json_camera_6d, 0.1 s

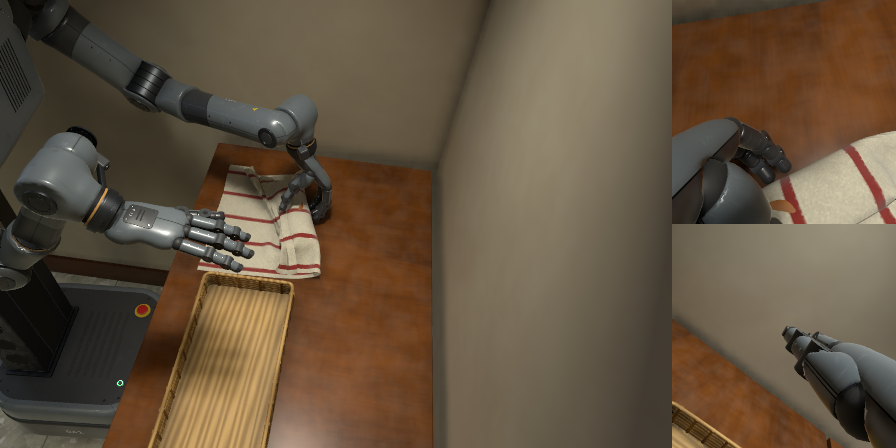R -226 53 815, 24 65 73, 96 -7 -25, 28, tips 58 103 74, 33 143 96, 6 153 101, -22 144 97. L -79 -33 1183, -46 81 36, -80 -20 -56, 69, tips 17 -4 124, 27 -89 125, 6 -90 125, -16 -89 121. Base. Camera 943, 8 -63 -77
{"right": {"position": [-0.226, 0.053, 0.815], "rotation": [0.115, -0.761, 0.639, 0.965, -0.068, -0.254], "gripper": 0.028, "thumb": [0.058, 0.103, 0.074], "index": [0.033, 0.143, 0.096], "middle": [0.006, 0.153, 0.101], "ring": [-0.022, 0.144, 0.097]}, "left": {"position": [-0.079, -0.033, 1.183], "rotation": [0.385, 0.549, -0.742, -0.802, -0.199, -0.564], "gripper": 0.069, "thumb": [0.017, -0.004, 0.124], "index": [0.027, -0.089, 0.125], "middle": [0.006, -0.090, 0.125], "ring": [-0.016, -0.089, 0.121]}, "base": [0.000, 0.000, 0.000]}

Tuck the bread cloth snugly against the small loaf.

{"right": {"position": [-0.226, 0.053, 0.815], "rotation": [0.115, -0.761, 0.639, 0.965, -0.068, -0.254], "gripper": 0.028, "thumb": [0.058, 0.103, 0.074], "index": [0.033, 0.143, 0.096], "middle": [0.006, 0.153, 0.100], "ring": [-0.022, 0.144, 0.097]}, "left": {"position": [-0.080, -0.032, 1.184], "rotation": [0.377, 0.551, -0.745, -0.804, -0.205, -0.559], "gripper": 0.050, "thumb": [0.017, -0.015, 0.124], "index": [0.026, -0.077, 0.125], "middle": [0.006, -0.078, 0.125], "ring": [-0.015, -0.077, 0.121]}, "base": [0.000, 0.000, 0.000]}
